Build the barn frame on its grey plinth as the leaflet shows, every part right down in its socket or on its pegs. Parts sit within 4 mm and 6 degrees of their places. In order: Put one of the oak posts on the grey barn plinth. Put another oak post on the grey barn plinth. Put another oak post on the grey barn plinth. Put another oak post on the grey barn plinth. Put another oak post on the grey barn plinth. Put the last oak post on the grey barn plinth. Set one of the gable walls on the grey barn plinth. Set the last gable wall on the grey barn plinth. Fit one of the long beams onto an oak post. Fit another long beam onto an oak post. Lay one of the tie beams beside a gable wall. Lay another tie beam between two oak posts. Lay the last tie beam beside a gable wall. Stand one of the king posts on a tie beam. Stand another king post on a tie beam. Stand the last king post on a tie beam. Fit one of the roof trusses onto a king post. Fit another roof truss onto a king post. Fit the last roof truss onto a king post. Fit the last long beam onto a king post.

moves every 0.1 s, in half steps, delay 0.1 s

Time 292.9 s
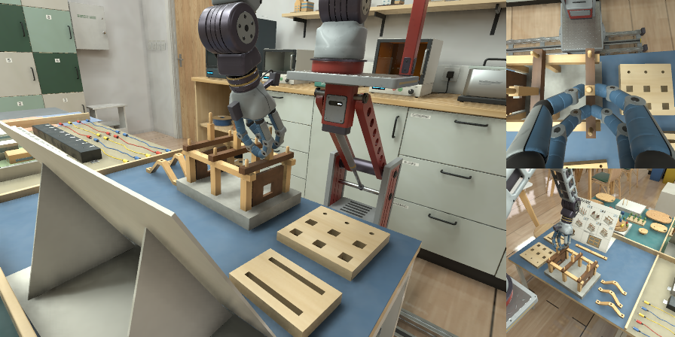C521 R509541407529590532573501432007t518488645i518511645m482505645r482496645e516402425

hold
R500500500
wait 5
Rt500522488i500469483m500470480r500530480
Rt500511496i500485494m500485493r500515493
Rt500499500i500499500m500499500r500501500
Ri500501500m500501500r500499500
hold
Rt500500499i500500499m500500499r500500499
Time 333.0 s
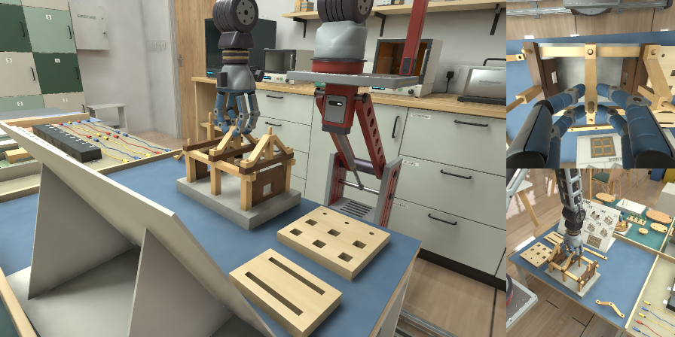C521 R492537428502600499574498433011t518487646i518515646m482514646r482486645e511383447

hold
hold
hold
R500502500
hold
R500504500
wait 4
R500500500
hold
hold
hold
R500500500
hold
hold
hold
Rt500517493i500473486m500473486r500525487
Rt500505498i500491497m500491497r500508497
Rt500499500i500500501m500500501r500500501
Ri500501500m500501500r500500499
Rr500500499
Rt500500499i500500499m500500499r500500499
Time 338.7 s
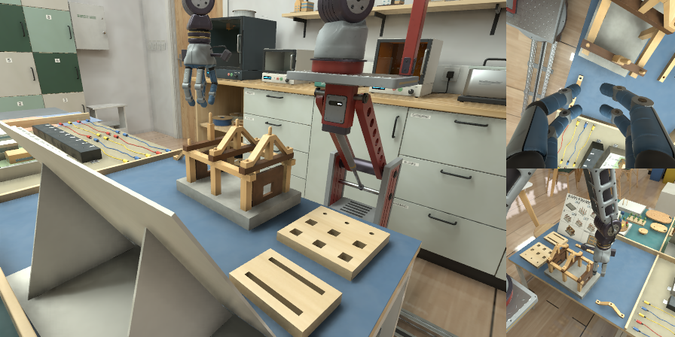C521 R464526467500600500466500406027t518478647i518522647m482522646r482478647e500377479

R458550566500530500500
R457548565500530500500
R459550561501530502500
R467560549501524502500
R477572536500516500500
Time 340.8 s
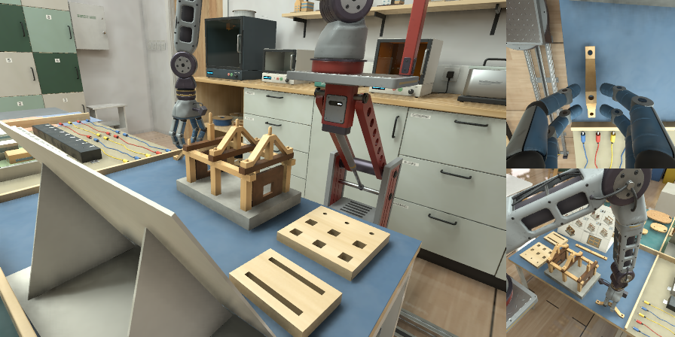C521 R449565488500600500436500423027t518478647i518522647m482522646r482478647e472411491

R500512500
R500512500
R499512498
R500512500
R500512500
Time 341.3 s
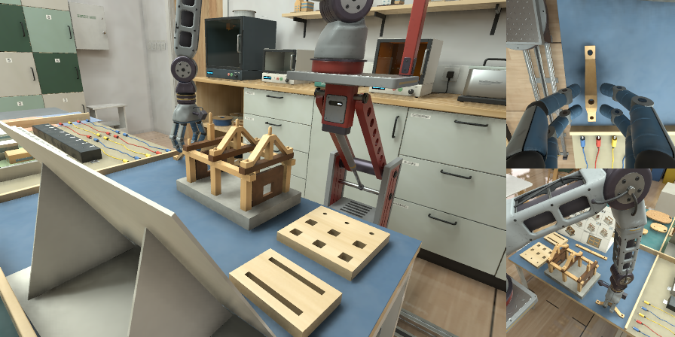C521 R449568488500600500436500423027t518478647i518522647m482522646r482478647e471414490

R500508500
R500506500
hold
hold
hold
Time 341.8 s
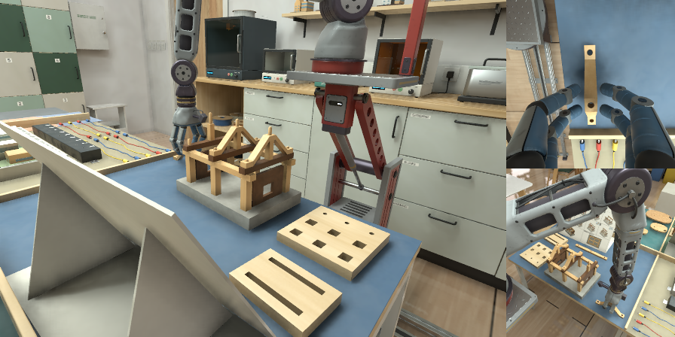C521 R449570488500600500436500423027t518478647i518522647m482522646r482478647e470416490

Rt500502500i500497500m500498500r500503500
Rt500505500i500494500m500495500r500506500
Rt500505500
Rt500505500i500494500m500496500r500506500
Rt500505500i500494500m500495500r500506500
Rt500505500i500494499r500506499
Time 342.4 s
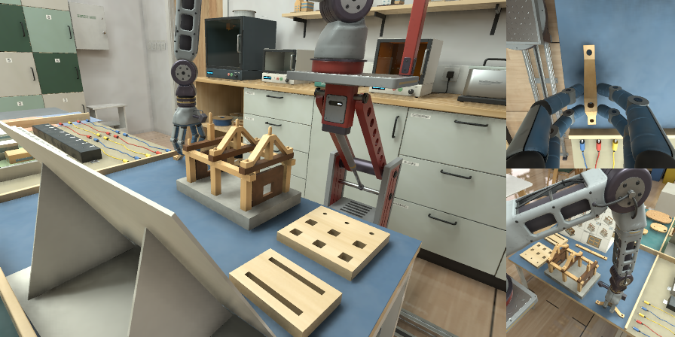C521 R449570488500600500436500423016t518484647i518516647m482517646r482484647e470415490

Rt500501500i500497499m500499500r500503499
Rt500511495i500482492m500484493r500517492
Rt500521489i500469483m500471484r500530483
Rt500527485i500462476m500463478r500538476
hold
Rt500525486i500463477m500465479r500536478
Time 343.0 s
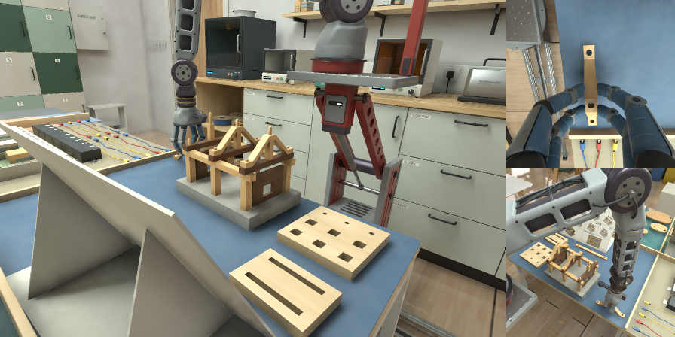C521 R449570488500600500436500423011t518487646i518514646m482515646r482487646e470416490

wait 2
R500496500
R500494500
R501490502
R500488500
R500484500
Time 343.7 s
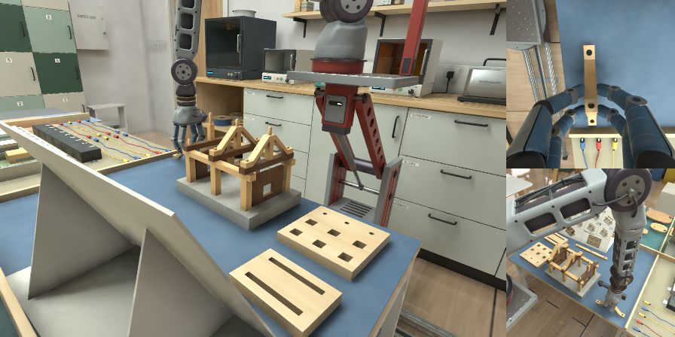C521 R450569488500600500436500423011t518487646i518514646m482515646r482487646e471414490

R499480498
R500466500
R500450500
R502436499500496500500
R499430496500492500500
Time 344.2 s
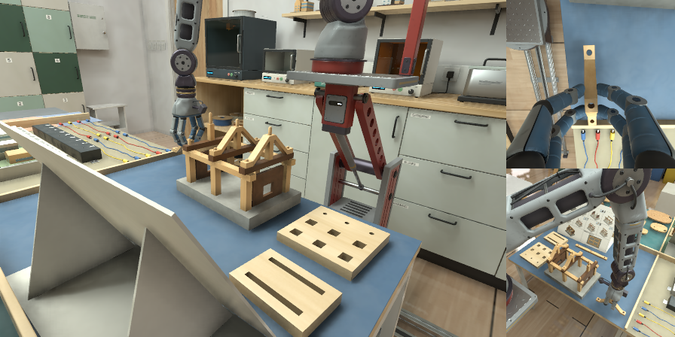C521 R450562488500600500436500423011t518487646i518514646m482515646r482487646e474408491

R499438493500480500500
R498452491500470500500
R498462491502466499500
R497466492502464499500
R497468492500464500500
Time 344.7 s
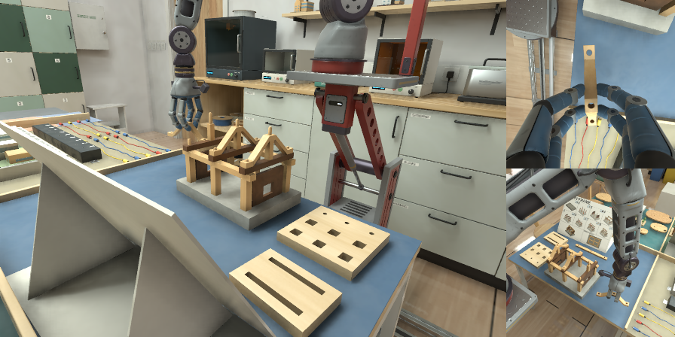C521 R449547486500600500452500412011t518487646i518514646m482515646r482487646e481395490

R497466492500464500500
R497466492500464500500
R497466492500464500500
R500466490499464498500
R502468486499464498500
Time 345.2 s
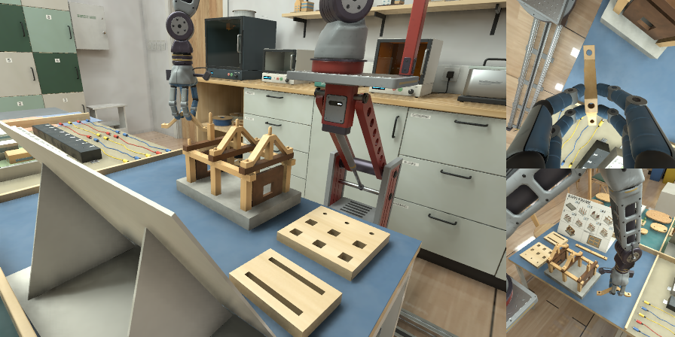C521 R449539484500600500483500401011t518487646i518514646m482515646r482487646e486389489

R510474480500464500500
R516478472500464500500
R520478464500464500500
R522478460500466500500
R523478459500466500500
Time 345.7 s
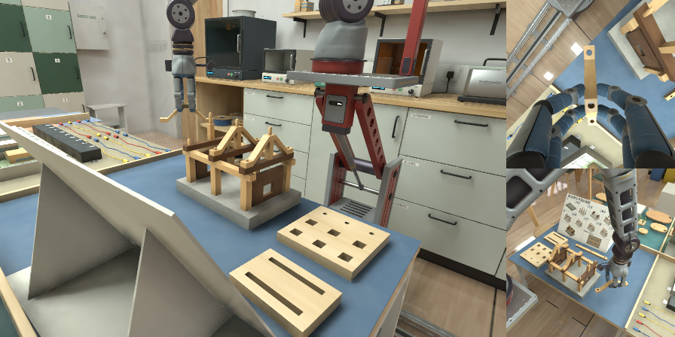C521 R451532478500600500516500401011t518487646i518514646m482515646r482487646e491383486

R523480459500464497500
R521482458500464497500
R521482458499464498500
R523480459499464498500
R525480460500464500500
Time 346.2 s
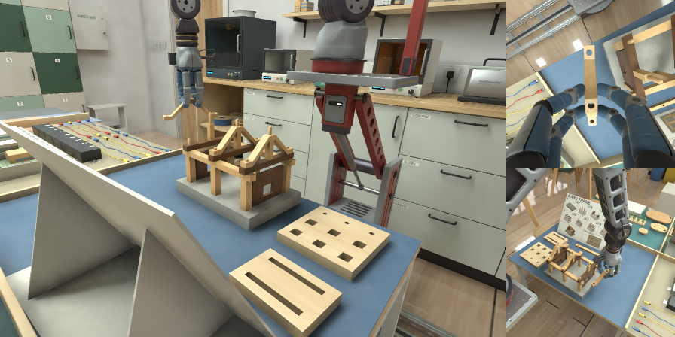C521 R457527468501600500546500411011t518487646i518514646m482515646r482487646e497379479

R526482459500464500500r500535479
R527484456499466498500
R537488450499476498500
R549496443500488500500
R554508442
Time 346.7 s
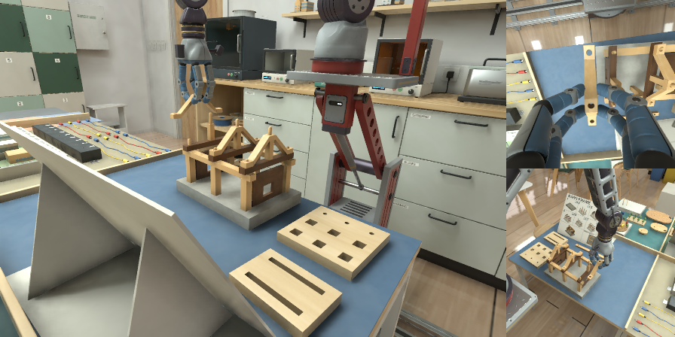C521 R464522456501600500570499428011t518487646i518514646m482515646r482487646e503375473

R546520451
R528532471499500498500
R511532489
R502522499
hold
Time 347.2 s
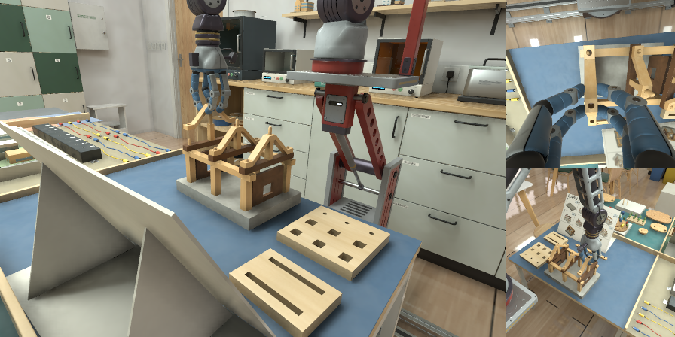C521 R474528446501600500571499429011t518487646i518514646m482515646r482487646e505378464

R500502500
hold
hold
hold
R498500501
R497500502
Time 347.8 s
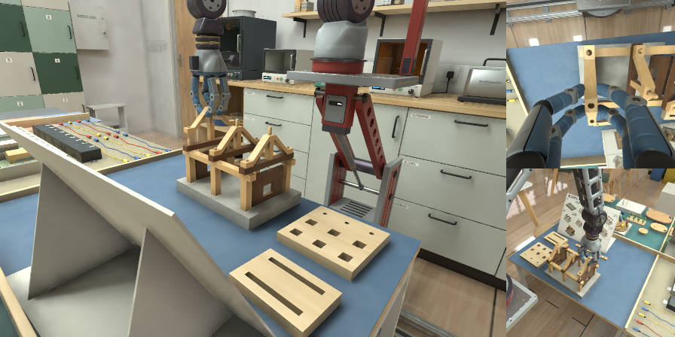C521 R474529446502600500571499430011t518487646i518514646m482515646r482487646e504378464

R497502502
hold
R500504500
R500504500
R500504500
